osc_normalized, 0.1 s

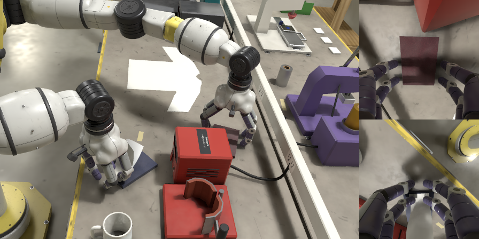R 762 88 915, 3 12 -99, -98 21 0, 23, tips 30 -24 235, 29 24 235, -29 24 235, -29 -25 234. L 970 547 904, 0 0 -100, -94 -33 0, 130, tips 30 78 235, 29 -78 235, -29 -78 235, -29 77 235. Camera 1296 -501 1842, -35 68 -64, 83 54 12

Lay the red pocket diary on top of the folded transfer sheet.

[0.000, 0.000, 0.000, 0.000, 0.000, 0.000, 0.78, 0.000, 0.000, 0.000, 0.000, 0.000, 0.000, 0.000, 0.000, 0.000, 0.000, 0.000, 0.000, 0.000, 0.000, 0.000, 0.000, 0.000, 0.000, -0.30, 0.000, 0.000, 0.000, 0.000, 0.000, 0.000, 0.000, 0.000, 0.000, 0.000, 0.009, 0.000]
